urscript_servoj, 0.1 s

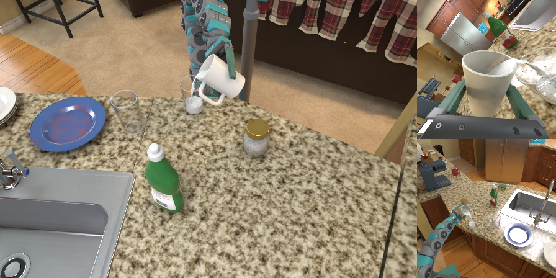R joints -46 -12 -1 30 -26 7 -97, 376 259 1031, 81 56 -20, 21 -58 -79, 73. Torso joints 215. Camera 937 556 1570, -53 -34 -78, -50 87 -3
servoj([-0.7945, -0.2064, -0.0212, 0.5187, -0.4622, 0.1188, -1.6986])
rq_move(22)
set_torso([0.215])

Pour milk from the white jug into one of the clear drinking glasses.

servoj([-0.8297, -0.2039, -0.0406, 0.5180, -0.4891, 0.1302, -1.7346])
rq_move(53)
